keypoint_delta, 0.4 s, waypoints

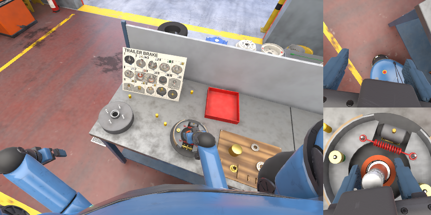R 162 801 334, -9 87 49, 99 0 17, 58. L -478 682 168, -14 96 24, 87 0 50, 94. Base. Camera 879, 0 84 54, 100 0 0

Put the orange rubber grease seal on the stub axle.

R500508499515500502487500497 L500500500 B500500500
